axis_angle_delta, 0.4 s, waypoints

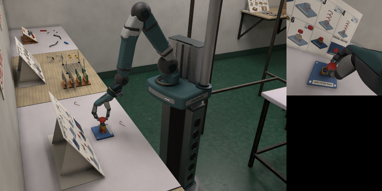R 455 -83 97, 14 20 -97, 83 -55 0, 28, tips 15 23 124, 21 66 125, 4 67 125. Base. Camera 1105 1023 916, -57 -67 -47, -77 64 2

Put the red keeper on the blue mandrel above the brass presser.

position: 0.1 0.2 -1.0; rotation: -0.43 -0.69 0.58 1.7; gripper: 1.4; thumb: 0.1 1.4 -0.3; index: 0.0 -0.8 -0.2; middle: 0.0 -0.4 -0.1
base: 0.1 0.0 -0.1
